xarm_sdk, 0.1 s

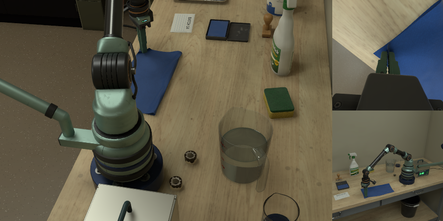R 508 97 19, 1 0 -100, -77 -64 -1, 2. Camera -598 -287 825, 70 21 -69, 22 -97 -7
arm.set_servo_cartesian([507.9, 96.8, 19.0, -179.5, -0.3, -50.2])
arm.set_gripper_position(26)

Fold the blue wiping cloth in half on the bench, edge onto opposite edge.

arm.set_servo_cartesian([507.8, 96.8, 19.0, -179.5, -0.3, -50.2])
arm.set_gripper_position(387)
